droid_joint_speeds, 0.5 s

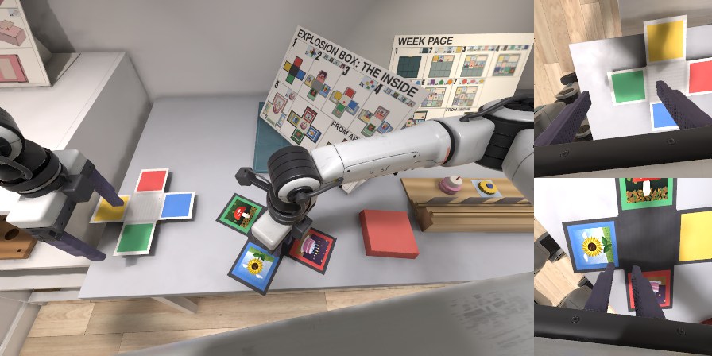R joints 73 30 -96 121 -110 84 53, 321 -74 55, 0 2 -100, 63 -78 -2, 28. L joints 102 61 -115 117 -91 74 -42, 398 278 116, 0 -1 -100, 99 -11 0, 108. Torso joints 405. Base. Head -10 54. Camera 142 -13 564, 58 -10 -81, -17 -98 0

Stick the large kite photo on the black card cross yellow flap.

[0.10, 0.93, 0.15, 0.14, 0.23, -0.11, 0.16, 0.78, 0.00, 0.00, 0.00, 0.00, 0.00, 0.00, 0.00, 0.15, 0.000, 0.000, 0.000, 0.000, 0.00, 0.00]
